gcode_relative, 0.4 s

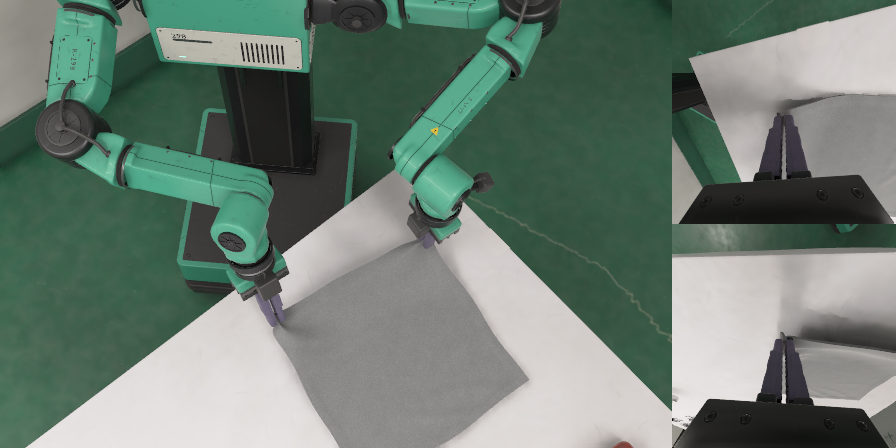R 503 106 807, 26 19 -95, -63 78 -1, 4. L 346 340 806, -7 -1 -100, 78 63 -7, 4. Camera 917 233 2104, -41 -3 -91, -9 100 1

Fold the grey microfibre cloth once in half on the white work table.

T1 G91 G1 X-47.0 Y-40.8 Z30.7 A1.1 B-2.3 C-0.1 S3.7
T2 G91 G1 X-42.2 Y-34.9 Z31.5 A-1.1 B4.7 C0.2 S3.8
